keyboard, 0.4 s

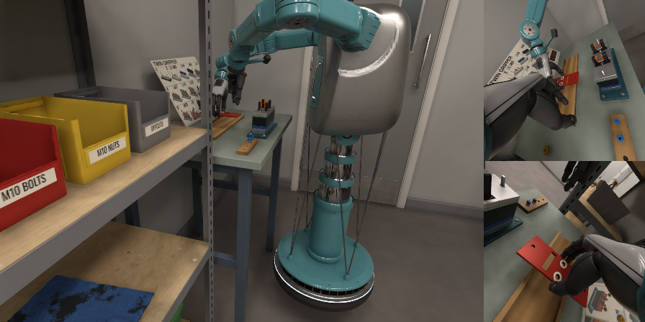R -84 294 1268, 2 100 1, -33 2 -94, 52, tips 15 13 124, 24 80 125, 7 80 125. L -15 204 1088, 1 100 -2, 30 -2 -95, 15, tips 15 -26 125, 15 -68 126, 6 -43 74. Base. Camera 1210, 1 37 93, 100 -3 0

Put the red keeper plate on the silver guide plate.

R> d7 r29 w1 e12 j1 x15 thumb 1 0 0
